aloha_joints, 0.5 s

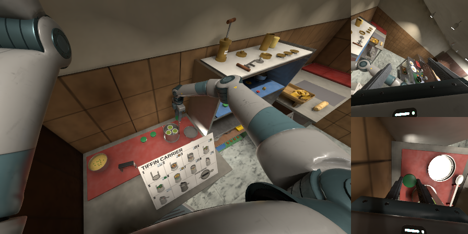R joints 80 20 -115 56 -82 61 -63, 740 -206 93, 1 0 -100, -99 -17 -1, 46. L joints 104 -6 -7 96 101 -93 71, 341 -88 991, -23 -94 -24, -63 -5 77, 128. Torso joints 934. Head -15 48. Camera 134 -22 807, 64 -17 -75, -26 -97 0
[1.808, -0.096, -0.114, 1.671, 1.770, -1.624, 1.231, 1.00, 1.397, 0.342, -2.012, 0.981, -1.433, 1.057, -1.095, 0.36, 0.934, -0.261, 0.836]

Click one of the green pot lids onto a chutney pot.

[1.809, -0.096, -0.114, 1.671, 1.770, -1.624, 1.232, 1.00, 1.499, 0.335, -2.038, 1.245, -1.480, 1.081, -0.656, 0.30, 0.934, -0.262, 0.835]
